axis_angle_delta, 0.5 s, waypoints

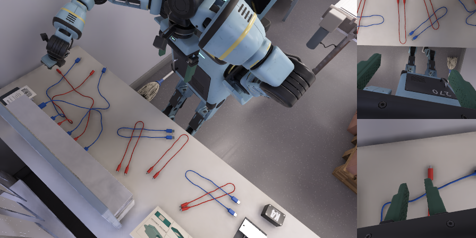R 568 -454 102, 17 -47 -86, -95 -33 -1, 27. L 341 133 520, 0 0 -100, 0 -100 0, 110. Base. Camera 685 452 1008, -42 -30 -86, -76 63 15

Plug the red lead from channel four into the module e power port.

right position: -0.7 -1.9 -3.5; rotation: 0.01 0.01 -1.00 12.0
left position: 0.0 0.0 0.0
